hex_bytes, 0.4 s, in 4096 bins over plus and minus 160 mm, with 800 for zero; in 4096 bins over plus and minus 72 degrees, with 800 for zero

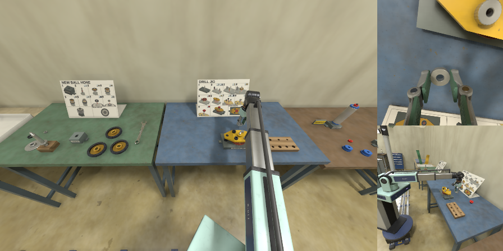R 390 651 672, 0 100 0, -96 0 -27, 30. Base. Camera 716, 0 71 70, 100 0 0

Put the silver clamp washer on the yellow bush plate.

86F85151C8017FE879C77800800800
